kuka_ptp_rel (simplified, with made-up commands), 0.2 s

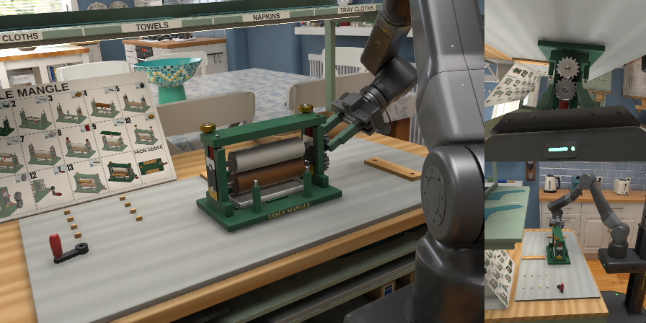R joints 32 46 76 52 93 -143, 509 -123 901, 10 87 -49, -98 0 -19, 42. Torso joints 376. Base. Camera -240 480 1184, 84 -44 -32, -49 -87 -7

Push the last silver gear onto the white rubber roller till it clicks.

PTP_REL {A1 -0.23, A2 -0.11, A3 0.34, A4 0.11, A5 -0.30, A6 -0.06}
GRIP(32.5)
